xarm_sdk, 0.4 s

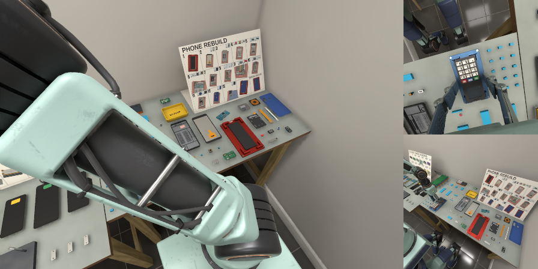R 359 150 48, 0 0 -100, 2 100 0, 72. Base. Camera -12 102 659, 55 -28 -78, -45 -89 0
arm.set_servo_cartesian([358.5, 150.2, 48.0, 179.9, 0.1, 179.1])
arm.set_gripper_position(443)
base.move(0.0, 0.0, 0.0)

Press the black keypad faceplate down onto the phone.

arm.set_servo_cartesian([360.2, 149.8, 87.9, 180.1, 0.0, 179.1])
arm.set_gripper_position(501)
base.move(-0.1, 0.1, 0.0)
